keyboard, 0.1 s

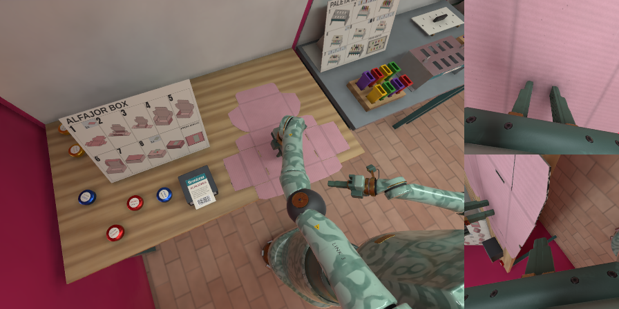R 435 829 197, -73 64 22, 61 77 -18, 0. L 221 821 338, 0 100 0, 35 0 -94, 30. Base. Camera 1636, 3 93 36, 100 -3 0

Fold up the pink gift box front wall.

R> a1 f3 w5 L> x1
